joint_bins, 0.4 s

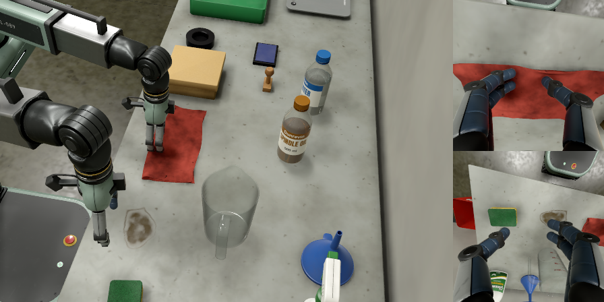R joints 19 107 152 1 -107 -123, 566 -348 183, 0 1 -100, -25 97 1, 61, tips 0 -40 146, 12 38 147, -12 39 147. L joints -16 90 119 1 -90 -70, 568 19 17, 0 -1 -100, -6 100 -1, 42, tips 0 30 145, 12 -29 146, -12 -29 146. Torso joints 653. Camera 824 -842 991, -6 66 -75, 99 16 6

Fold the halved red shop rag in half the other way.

128 128 128 128 128 128 124 128 128 128 128 128 128 128 128 128 128 128 128 128 128 128 33 128 117 128 128 139 128 128 139 127 128
